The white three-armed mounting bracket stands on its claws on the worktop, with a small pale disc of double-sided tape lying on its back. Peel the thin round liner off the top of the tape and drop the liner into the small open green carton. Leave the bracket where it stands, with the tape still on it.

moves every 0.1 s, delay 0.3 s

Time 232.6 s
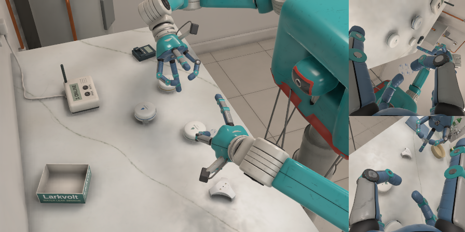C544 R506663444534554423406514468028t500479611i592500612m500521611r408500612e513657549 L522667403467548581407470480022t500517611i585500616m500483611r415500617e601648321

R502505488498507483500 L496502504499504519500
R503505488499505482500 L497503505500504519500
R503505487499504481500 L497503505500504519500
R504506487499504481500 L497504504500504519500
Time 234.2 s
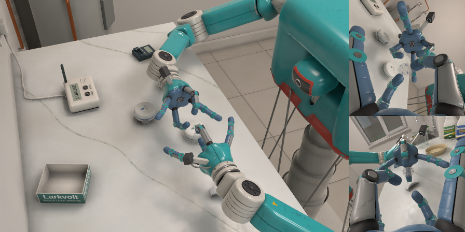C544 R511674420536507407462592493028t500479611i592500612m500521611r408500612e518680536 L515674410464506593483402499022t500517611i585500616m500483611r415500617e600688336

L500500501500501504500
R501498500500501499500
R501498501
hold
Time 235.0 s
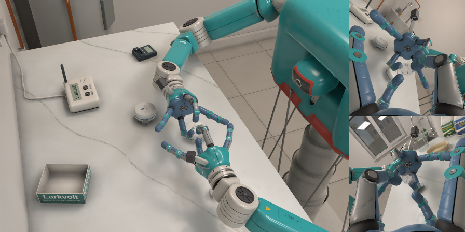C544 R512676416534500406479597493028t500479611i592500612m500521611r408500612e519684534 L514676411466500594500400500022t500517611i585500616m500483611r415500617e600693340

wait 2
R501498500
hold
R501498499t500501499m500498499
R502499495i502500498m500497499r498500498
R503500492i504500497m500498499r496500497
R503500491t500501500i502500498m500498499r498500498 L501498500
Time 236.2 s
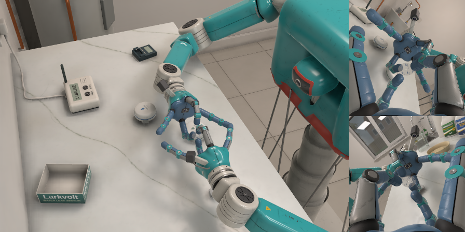C544 R513676414534500406479597493025t500480610i593500612m500519610r407500612e519684531 L514676411466500594500400500022t500517611i585500616m500483611r415500617e600693340

hold
R501499500
hold
hold
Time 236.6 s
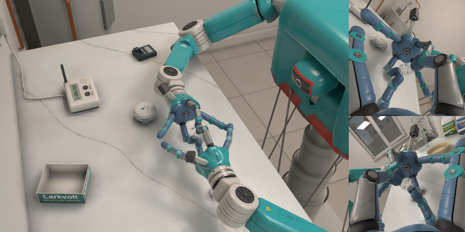C544 R513676412534500406479597493026t500480611i592500612m500520611r408500612e519684529 L514676411466500594500400500022t500517611i585500616m500483611r415500617e600693340

hold
Lt500497499i498500501m500506496r502500501
Lt500496499i496500503m500507496r504500503
Lt500496498i495500503r505500503
Li495500503r506500503
Lt500495497i495500503r504500502
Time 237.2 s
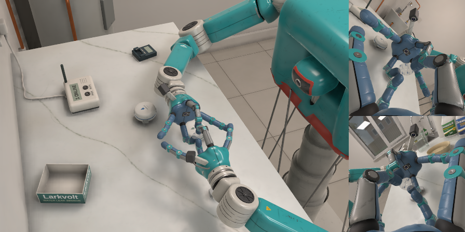C544 R513677411534500406479597493026t500480611i592500612m500520611r408500612e519685529 L514676411466500594500400500022t500517611i585500616m500483611r415500617e600693340

Li495500502r504500502
hold
hold
R501498499
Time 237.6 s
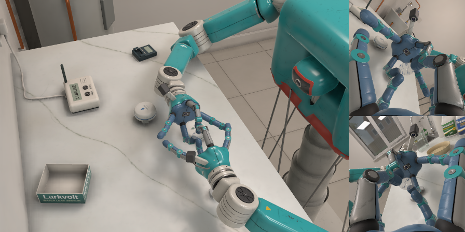C544 R513677411534500406479597493026t500480611i592500612m500520611r408500612e519685529 L514676411466500594500400500021t500518612i580500620m500483610r421500620e600693340

R502498498
R502498498
R502498498
hold
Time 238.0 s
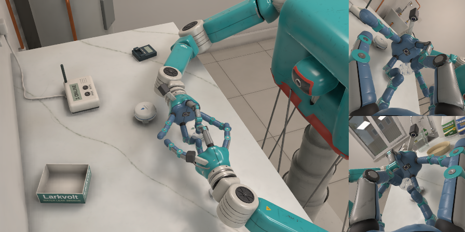C544 R513677411534500406479597493026t500480611i592500612m500520611r408500612e519685529 L514676411466500594500400500021t500518612i576500621m500483611r423500622e600693340

hold
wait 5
R501498499499500500500
R501499499497499499500
R502499499497499499500
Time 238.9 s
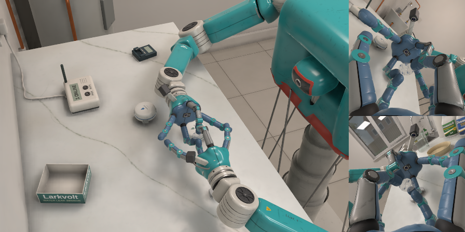C544 R514677411534500406479597493026t500480611i592500612m500520611r408500612e519685529 L514676411466500594500400500021t500517611i576500621m500483611r424500622e600693340

R502498499498499499500
hold
R502498500499500500500
hold
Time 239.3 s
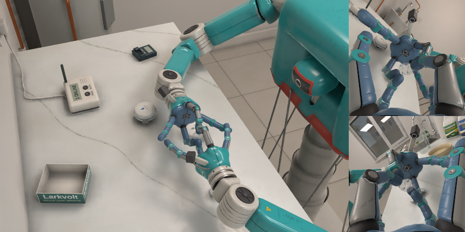C544 R514677410534497406480597489025t500480611i592500612m500519611r408500612e520687528 L514676411466500594500400500021t500517611i576500621m500483611r424500622e600693340

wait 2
R501498499t500501500i505500496m500499500r495500496 Lt500495496i499500501m500506497r501500500
Rt500502499i503500497m500498499r497500497
Rt500501500i504500496m500499500r496500496
Rt500501499i502500499m500499499r498500499
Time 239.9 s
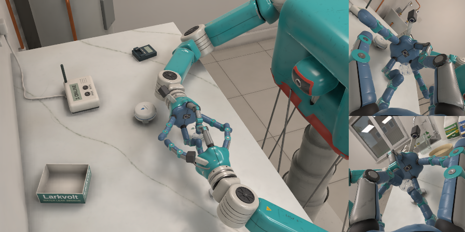C544 R514677410535496406480597488025t500480611i592500612m500519611r408500612e521688527 L514676411466500594500400500021t500518612i576500621m500483611r424500622e600693340

Ri501500499m500499500r499500499
Ri500500499r500500499
Rt500501500i499500501r501500501
Ri496500503r504500503
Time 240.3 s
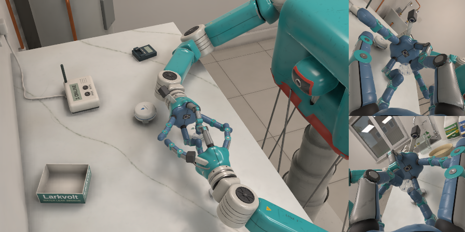C544 R514677410535496406480597488023t500481611i593500612m500518610r407500612e521688527 L514676411466500594500400500021t500517611i575500622m500483611r425500622e600693340

hold
Ri497500502r503500502
Ri498500501r502500501
hold
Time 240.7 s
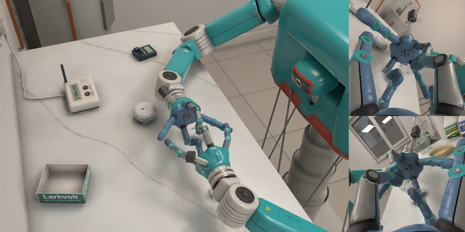C544 R514677410535496406480597488022t500482611i592500612m500517609r408500612e521688527 L514676411466500594500400500021t500517611i575500622m500482611r425500622e600693340

hold
Rm500499501
hold
Rt500501499
Rt500502499
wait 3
Rm500499500
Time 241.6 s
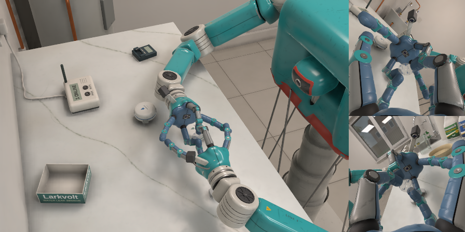C544 R514677410535496406480597488021t500481611i589500614m500516610r411500614e521688527 L514676411466500594500400500021t500517611i575500622m500482611r425500622e600693340

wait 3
R501498500501500500500
hold
R501498500502501501500
R501498500502501501500i501500500r499500500
R502498500502500501500
R501498500502500501500
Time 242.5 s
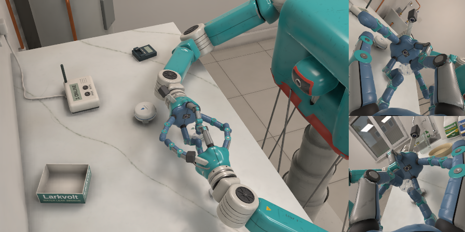C544 R514677410534497406480597490021t500482611i589500614m500516610r411500614e521687527 L514676411466500594500400500021t500517611i575500622m500482611r425500622e600693340

R501497500502501501500
R501498500502501501500t500501500i501500499r499500499
R501498501502500501500
R501498501502500501500
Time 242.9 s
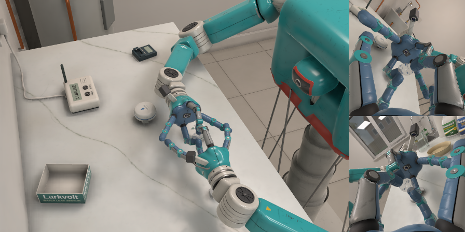C544 R514677410534501406478597493021t500482611i590500614m500517610r410500614e519685528 L514676411466500594500400500021t500517610i575500622m500482611r425500622e600693340

R501498500502501501500i499500500m500498499r501500500
R501498500502501501500t500501500
R501498500502500500500 Lt500496499m500508495
hold
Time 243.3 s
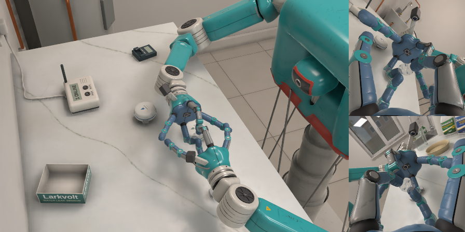C544 R514677410533504406477597496021t500482611i591500613m500517610r409500613e518682529 L514676411466500594500400500021t500517610i575500622m500482611r425500622e600693340

R501498500500500500500t500502499i501500500r499500500
Rm500499500 Lt500501502i521500486m500497503r479500487
Lt500502502r483500490
Lr485500491
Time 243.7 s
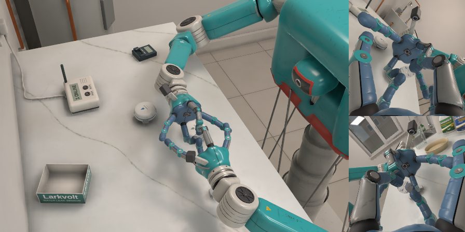C544 R514677410532506406477597498020t500483611i589500614m500517610r411500614e517681530 L514676411466500594500400500013t500514610i575500622m500488607r425500622e600693340

Rm500498499 Li508500494r493500494
Lt500501501r495500496
R501498500499500502500i500500499r500500499 Lt500501501
R502498501499500504500
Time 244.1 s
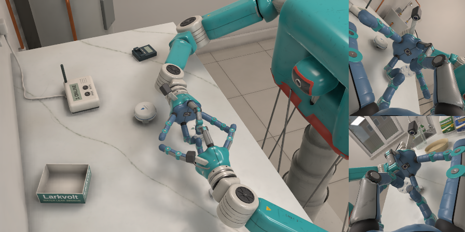C544 R514677410532506406477597498019t500484610i590500614m500517611r410500614e517681530 L514676411466500594500400500017t500516611i594500610m500485611r408500612e600693340

R502498501499500504500i500500499r500500499
R502498500499500504500
R502498500498499504500
R502497500498499504500
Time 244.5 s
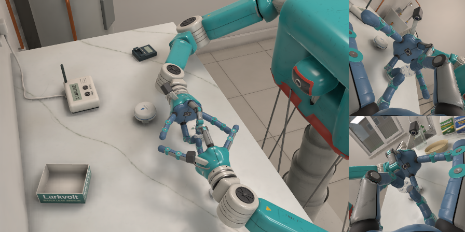C544 R514677411532506405474596497018t500484610i589500614m500516611r411500614e517681530 L514676411466500594500400500018t500516612i596500608m500485611r403500608e600693340

R502497501499500504500i501500500r499500500
R502497501499500504500 Lt500499500
R502498500498500504500
R501498500498500504500i499500501r501500501
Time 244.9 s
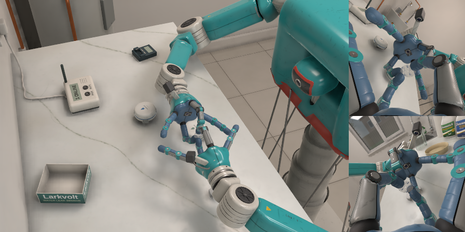C544 R514677411533506406468595495018t500485609i590500613m500516611r410500613e518682530 L514676411466500594500400500019t500517612i596500608m500485611r404500608e600693340

R501497501499500504500 Lt500499499
R502497501499500504500 Lt500499499
hold
Rt500499501i506500495m500499500r494500495 Lt500498498
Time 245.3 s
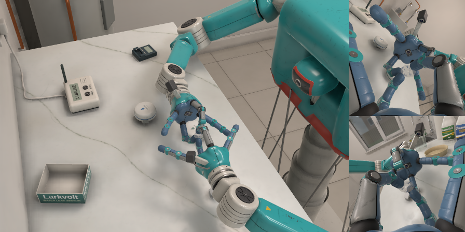C544 R514677411532506405463592493018t500485610i590500613m500517611r410500613e518682530 L514676411466500594500400500019t500517612i596500608m500485611r404500608e600693340

hold
Rm500499500 Lt500498498
Rt500500501 Lt500498499
hold
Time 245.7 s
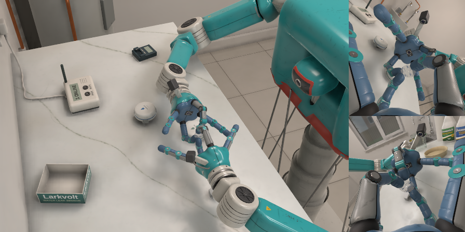C544 R515676411532506405460591492020t500484610i592500612m500517611r408500612e518682530 L514676411466500594500400500019t500517611i596500608m500485611r404500608e600693340

Lt500500501
Lt500501501
hold
hold
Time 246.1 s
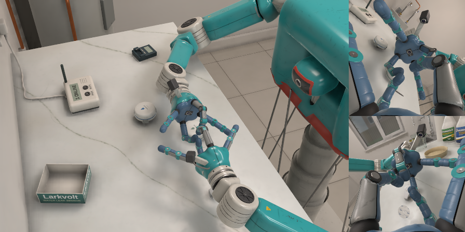C544 R515676411532506405460591492019t500484611i596500609m500516611r404500609e518682530 L514676411466500594500400500017t500515610i596500608m500485611r404500608e600693340

hold
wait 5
R496496509502499504500 L502498498498500499500t500503500m500496500
R490494519503498508500 L504498495496500499500t500508500m500491500
R484491528504497513500 L506497492493500498500m500492500
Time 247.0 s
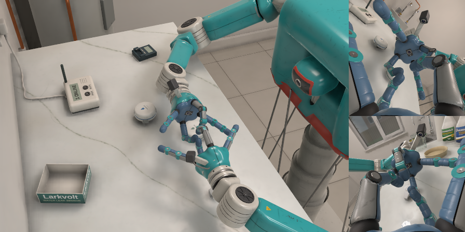C544 R515676411532506405460591492019t500484611i596500609m500516611r404500609e518682530 L514676411466500594500400500018t500516611i596500608m500485611r404500608e600693340

R481491533505496516500 L507496491492500497500
R482491531504494518500 L508496490491500496500
R485492525502494519500 L508497490491500496500
R488494518501494519500 L507497491491500497500
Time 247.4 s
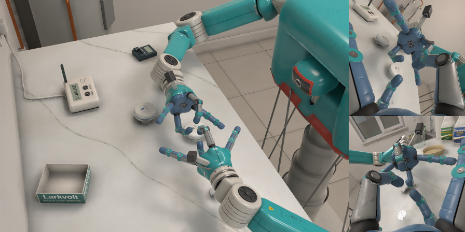C544 R512675416533511406453588494019t500484611i596500609m500516611r404500609e516678535 L515676409466504594499400504027t500520611i596500608m500480611r404500608e601690337

R491495513501494519500 L506497492491500497500
R493496509502493519500e496485503 L506497493491499496500
R495496506502493519500 L506497495491498496500
R497496503501494518500 L505497496491498496500
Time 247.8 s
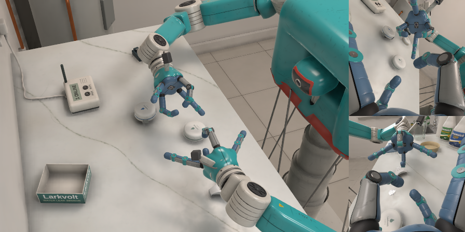C544 R504673429535527410429570493019t500484611i596500609m500516611r404500609e515671542 L518675404467520592493402519034t500524611i596500608m500476611r404500608e602682331

R498497501501494518500 L505497497492498495500
R498497499501494519500 L504498498492497495500
R498498499501494519500 L504498499491497496500
R499497499502492518500 L504499501491497496500
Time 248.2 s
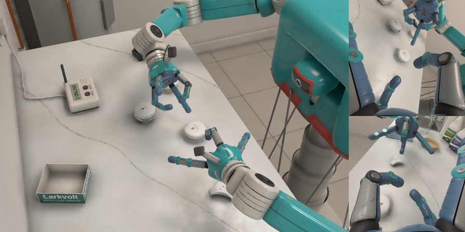C544 R501672432534539415413548487019t500484611i596500609m500516611r404500609e513666542 L520675402466534588487406532034t500524611i596500608m500476611r404500608e603674327

R498497500502490516500 L504499502492497496500
R497497501502489515500 L503499502492497496500
R496498502503488515500 L503499503492498495500
R495497504503487515500 L503499504492498495500
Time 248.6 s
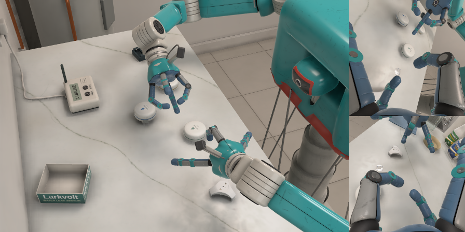C544 R500672432530550419405523479019t500484611i596500609m500516611r404500609e512662540 L521676401465547581479412543034t500524611i596500608m500476611r404500608e602667324

R495497504503487515500 L503500504491497496500
R495497505503488515500 L502500505491497496500
R495497506503488515500 L502501506492497496500
R494497507504487515500 L502501506492497496500
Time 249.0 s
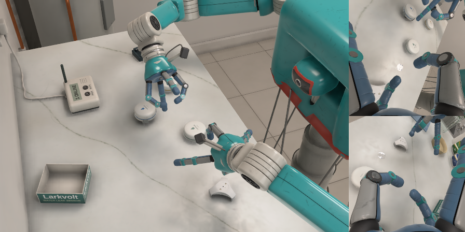C544 R498672433532560427407503462019t500484611i596500609m500516611r404500609e510658535 L522677402466559573472419552034t500524611i596500608m500476611r404500608e600660324

R493497507504487515500 L502501506492498496500
R493498507503487515500 L501502506491498495500
R493498508503488514500 L501502507491497495500
R493499509503488514500 L501502507492497496500
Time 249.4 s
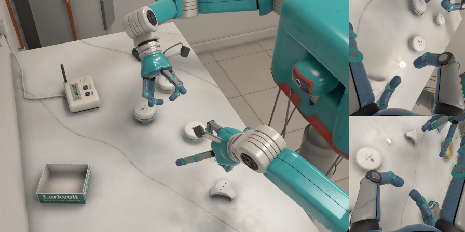C544 R495672436530571436418486445019t500484611i596500609m500516611r404500609e509653532 L523678404466569564465428560034t500524611i596500608m500476611r404500608e596655325

R493498508503487515500e499487499 L502503507492497496500
R493499507503487515500 L502504507491497496500
R493499508503487515500 L501503507491497496500
R494499508503486512500 L501504507492497495500
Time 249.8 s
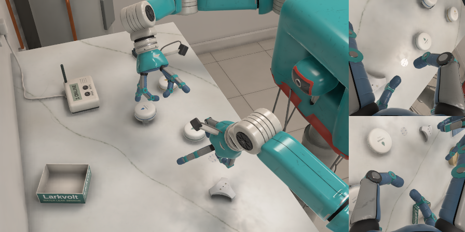C544 R492672439526579444431474432019t500484611i596500609m500516611r404500609e508649530 L523679406469578554458437566034t500524611i596500608m500476611r404500608e590650327

R494499507504484510500 L501504507493497495500
R493501505505483508500 L502504506494495495500
R493501505505483507500 L502505506494494495500
R494501505504482507500 L502505505495494495500
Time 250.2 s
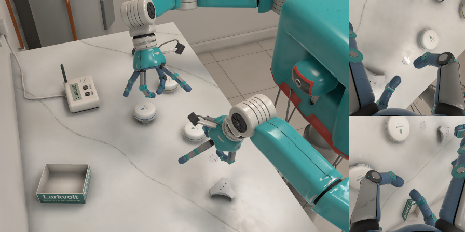C544 R488672443518587454456465417019t500484611i596500609m500516611r404500609e508645530 L523682409472587541451450571034t500524611i596500608m500476611r404500608e584647332

R495501505504482507500 L502506505495494495500
R494501504505482507500 L502506505495493495500
R494502504505482507500 L502506505495493495500
R495503504505482507500 L501506505495493495500
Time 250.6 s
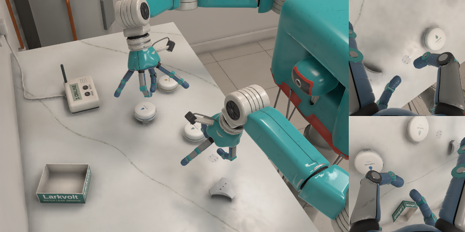C544 R485673445519592465483468407019t500484611i596500609m500516611r404500609e508643525 L524685411476592532442460571034t500524611i596500608m500476611r404500608e579645336

R495502503505483507500 L502507505496493494500
R495502503505483507500 L502506504496494495500
R495502503504482507500 L502507504495494495500
R495503503504482507500 L502507504495493495500
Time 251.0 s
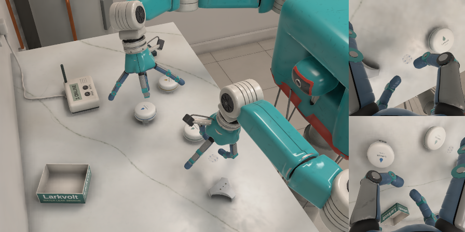C544 R482675447518596477512474404019t500484611i596500609m500516611r404500609e508641520 L524689413481596523432470567034t500524611i596500608m500476611r404500608e575644341

R496504503505482507500 L502507504495493495500
R496503502505482507500 L502507504495494495500
R496503502505482507500 L502507503495493495500
R496503502504483507500e500495495 L502508504495493494500
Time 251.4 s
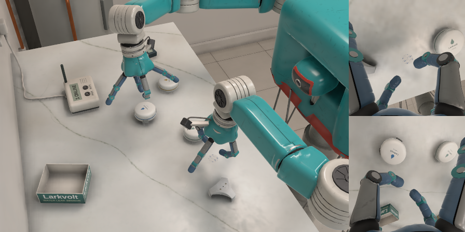C544 R479676449513598487539483409019t500484611i596500609m500516611r404500609e508639516 L525692415487598515424481561034t500524611i596500608m500476611r404500608e571643345

R496504502504483507500e500494497 L502508503495494494500
R496503502504485506500e501497498 L502506503496495496500
R497502501503487505500 L502505503497495497500
R499501501502490504500 L501503502498496497500
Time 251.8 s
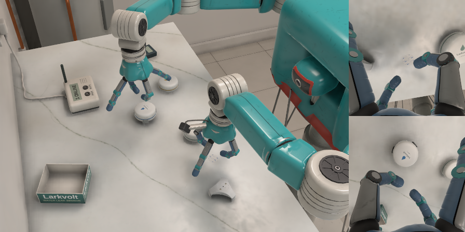C544 R477678450505600497563495422019t500484611i596500609m500516611r404500609e509638513 L526696416494600506416491554034t500524611i596500608m500476611r404500608e567644350

R499501501502494503500 L501502501498498498500
R500499501501497501500
hold
L501499500
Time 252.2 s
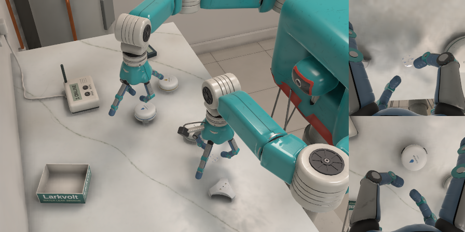C544 R475680450497600502577504436019t500484611i596500609m500516611r404500609e509637513 L526699417499600501412499548034t500524611i596500608m500476611r404500608e565644354

L501499501
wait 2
L501501501t500498499m500502499
L501504501t500495498i497500502m500507497r502500501
L501507502500499500500t500498499i499500500m500503499r501500500
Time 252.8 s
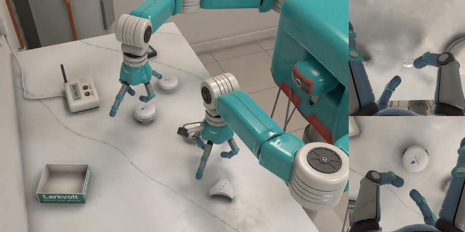C544 R475680451496600503579505438019t500484611i596500609m500516611r404500609e509637513 L526700417500600500412500548034t500524611i596500608m500476611r404500608e564644355

L502509502t500495498i497500503m500507497r502500501
L502509502t500501502i502500499m500498502r498500499
L501508501t500502502r499500500
L501505501r499500499
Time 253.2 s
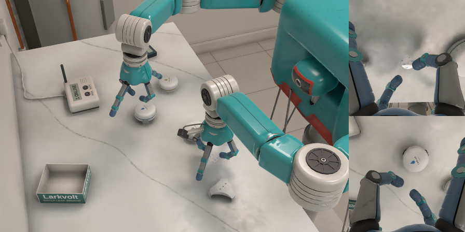C544 R475680450496600503579505438019t500484611i596500609m500516611r404500609e509637513 L526702417500600500412500547027t500520610i594500610m500480609r406500610e564645355

L501503501
hold
hold
Lr498500498
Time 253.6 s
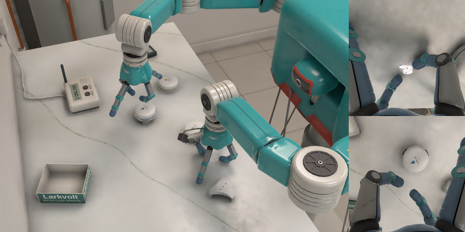C544 R475680451496600503579505438019t500484611i596500609m500516611r404500609e509637513 L526705418500600500412500547029t500521611i596500609m500479611r404500608e564648355

Lr498500498
L501499500r498500498
Lr498500498
Lr498500498
Lr497500497
Lr496500497
Lr495500496
L500500500
L501501500
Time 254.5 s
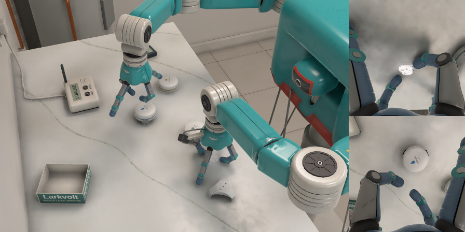C544 R475680451496600503579505438019t500484611i596500609m500516611r404500609e509637513 L526706418500600500412500547030t500522611i596500609m500479611r409500613e564648355

L501501500r498500498
hold
hold
L501500500r498500498
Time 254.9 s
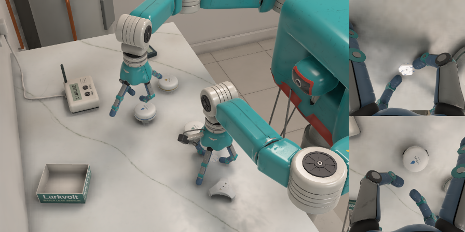C544 R475680451496600503579505438019t500484611i596500609m500516611r404500609e509637513 L526706418500600500412500547030t500522611i596500609m500479611r405500609e564648355

hold
Lm500499500
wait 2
Lt500496500m500505500r499500499
hold
Lt500496500
L501499500t500501500m500501500
Lt500499499i499500501m500503498r499500499
Lt500498499i496500503m500504498r502500501
L501500501i495500504r503500503
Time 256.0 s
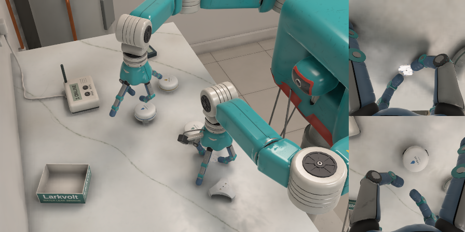C544 R475680451496600503579505438019t500484611i596500609m500516611r404500609e509637513 L526706418500600500412500547022t500518610i596500609m500482611r406500610e564648355

Li495500504r503500503
Li495500504r503500502
L501499500i495500504m500504498
Li495500504r503500502
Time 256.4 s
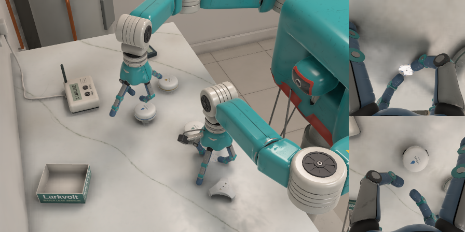C544 R475680451496600503579505438019t500484611i596500609m500516611r404500609e509637513 L526706418500600500412500547022t500518610i593500611m500483610r408500612e564648356

hold
hold
L501499500
hold
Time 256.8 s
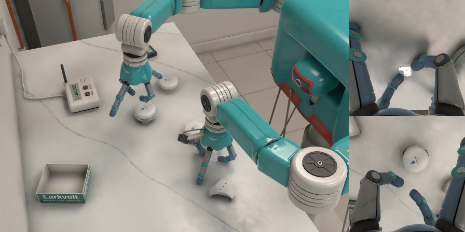C544 R475680451496600503579505438019t500484611i596500609m500516611r404500609e509637513 L526706418500600500412500547022t500518611i592500612m500483610r410500614e564648356

L501498500
L501497500
L501495500
L500494500
L500493500
L501493500t500497499i498500501r497500498
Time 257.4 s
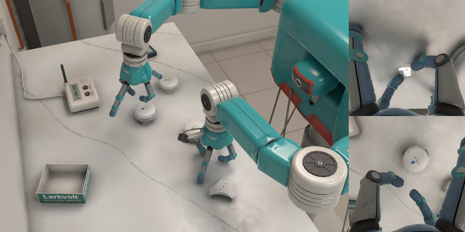C544 R475680451496600503579505438019t500484611i596500609m500516611r404500609e509637513 L526706418500600500412500547022t500518611i590500614m500483610r412500615e564648356

L501495500
hold
Lt500497498i497500502
hold
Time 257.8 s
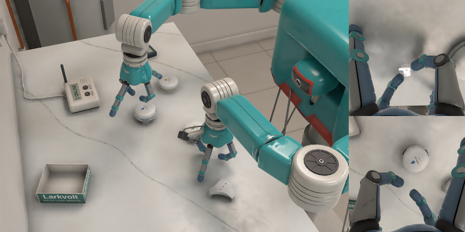C544 R475680450496600503579505438019t500484611i596500609m500516611r404500609e509637513 L526703418500600500412500547022t500518611i587500616m500483610r414500617e564646355

L501498501500499500500
L500494501500495500500
L499490500500490500500
L495486499500485500500
L490484498500482500500
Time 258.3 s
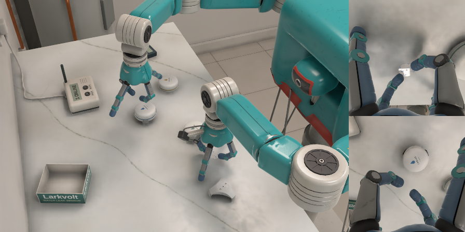C544 R475680450496600503579505438019t500484611i596500609m500516611r404500609e509637513 L526703418500600500411500546022t500518611i584500618m500483611r411500615e564646355

L486486497499481500500
L484490497499481500500
L482493496500481500500
L481496496500481501500
